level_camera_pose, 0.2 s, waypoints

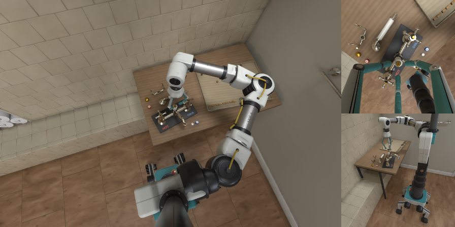R 23 852 392, 0 100 0, 49 0 -87, 42, tips 0 -27 200, 24 14 200, -24 14 200. Base. Camera 1815, 0 93 36, 100 0 0
R506713348500600500549500413042t500500500i500500500m500500500 B500500500

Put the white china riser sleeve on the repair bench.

R506720348500600500549500413042t500499501
